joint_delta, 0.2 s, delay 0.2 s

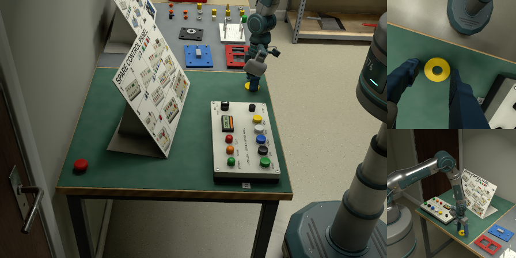R joints 28 69 100 24 14 -45, 478 -211 25, 1 11 -99, 11 99 11, 65. Torso joints 463. Base. Camera 871 1071 911, -10 -76 -64, -99 10 4

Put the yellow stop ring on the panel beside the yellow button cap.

R500514491509495491500 B500500500
